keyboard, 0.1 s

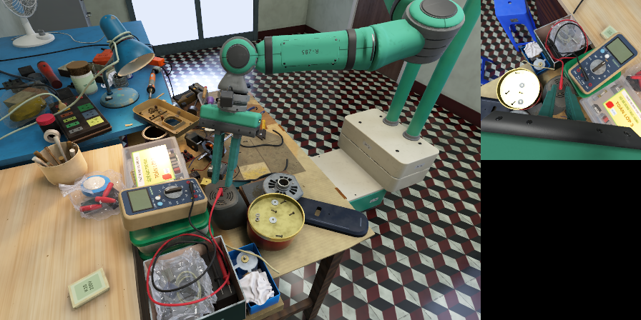R -50 473 463, -16 90 -41, -95 -3 31, 22. Camera 639, -1 66 75, 100 2 0

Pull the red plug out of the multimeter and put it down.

> d2 r22 w5 z40
